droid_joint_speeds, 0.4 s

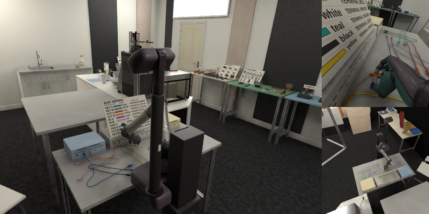R joints 32 61 41 99 74 -65 -9, 610 -130 38, 45 -3 -89, -5 -100 0, 1, tips 18 35 106, 19 55 108, 6 45 62, -11 43 56, -22 42 51. Torso joints 705. Base. Camera -663 625 901, 73 -59 -34, -62 -79 4

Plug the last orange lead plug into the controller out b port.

[-0.04, 0.06, 0.02, -0.24, 0.20, 0.01, -0.39, 1.00, 0.000, 0.000, 0.000, 0.000, 0.000, 0.000, 0.000, 0.000, 0.000, 0.000, 0.000, 0.000, 0.000, 0.000, 0.000, 0.000, 0.000, 0.000, 0.000]
